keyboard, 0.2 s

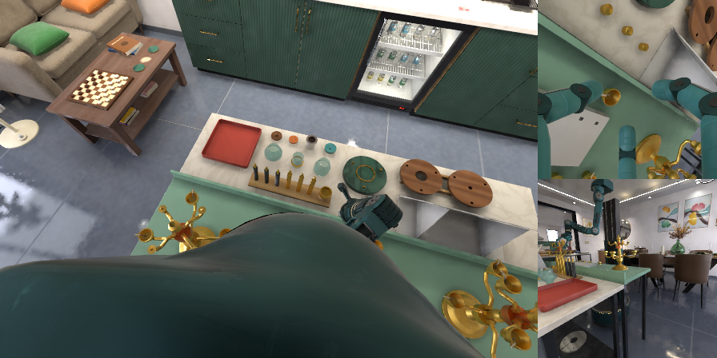R 316 744 249, 49 84 23, 87 -46 -18, 54, tips 0 -36 152, 31 18 153, -31 18 152. Base. Camera 1719, 0 89 46, 100 0 0

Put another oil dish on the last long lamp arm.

> d19 f4 s10 e7 j3
